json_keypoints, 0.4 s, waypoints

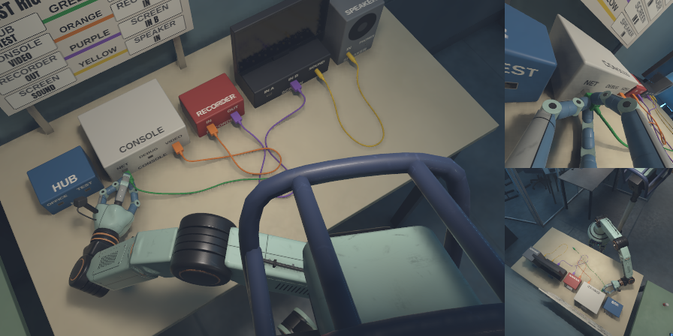R 588 247 42, 66 -72 -22, -71 -69 13, 5, tips 0 -5 143, 12 4 145, -12 5 145. Base. Camera 11 304 1113, 34 -26 -90, -65 -76 -2
{"arm": {"points": [508.6, 333.1, 67.8, 596.5, 255.2, 40.4, 578.6, 237.8, 43.6], "thumb": [0.0, -5.3, 142.6], "index": [12.2, 4.2, 145.3], "middle": [-12.5, 5.1, 145.5]}, "base": [0.0, 0.0, 0.000]}

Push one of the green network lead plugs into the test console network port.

{"arm": {"points": [511.6, 330.8, 67.1, 597.9, 251.7, 38.8, 583.6, 237.9, 40.9], "thumb": [0.0, -0.3, 139.6], "index": [-6.8, 0.2, 135.3], "middle": [5.5, -0.9, 135.4]}, "base": [0.1, 0.0, 0.000]}
